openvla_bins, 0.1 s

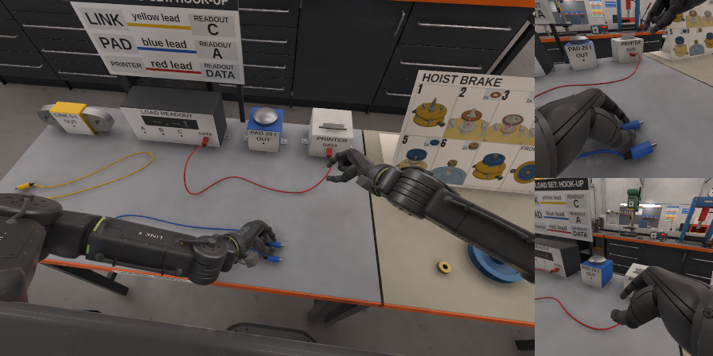R 151 -16 616, -60 27 75, 11 -90 41, 12, tips 13 22 104, 13 56 105, 5 36 62, -9 34 55, -18 32 50. L 13 163 645, 61 51 61, -13 82 -56, 5, tips 13 -26 104, 13 -50 105, 5 -37 63, -8 -33 55, -18 -33 50. Base. Head 7 56. Camera 1487, 0 -56 -83

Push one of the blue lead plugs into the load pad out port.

128 128 128 128 128 128 37 128 128 128 128 128 128 128 128 128 128 128 128 128 128 128 128 126 127 128 128 128 0 129 126 127 128 128 128 128 128 128 128 128 127 129 128 128 128 128 128 128 128
